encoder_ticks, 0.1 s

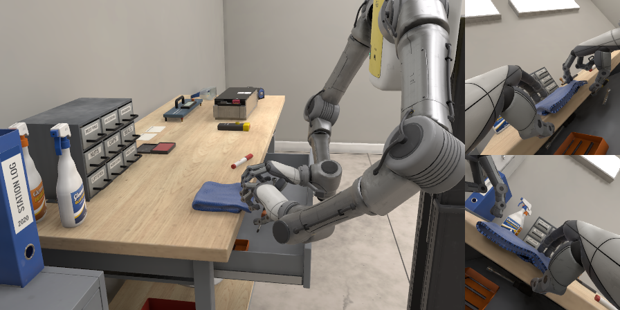R joints 29 13 -101 79 -63 -87 118, 459 79 165, 78 13 -62, 61 10 79, 52, tips 13 17 134, 26 84 135, 7 85 135, -11 44 71. L joints 2 60 -50 95 -144 -34 -172, 438 225 177, 58 -50 -65, -49 42 -76, 51, tips 13 -17 134, 25 -85 136, 7 -84 135, -11 -44 71. Torso joints 924. Camera 282 1288 688, 18 -93 -32, -98 -18 -3
2375,2199,901,2950,1331,1055,3395,52,13,17,134,26,84,135,7,85,135,-11,44,71,2068,2729,1478,3124,409,1658,91,51,13,-17,134,25,-85,136,7,-84,135,-11,-44,71,924

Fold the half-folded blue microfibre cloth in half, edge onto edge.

2380,2207,902,2950,1333,1054,3402,52,13,16,134,26,85,135,7,86,135,-11,44,71,2051,2683,1505,3105,395,1656,76,51,13,-17,134,25,-85,136,7,-85,135,-11,-44,71,923
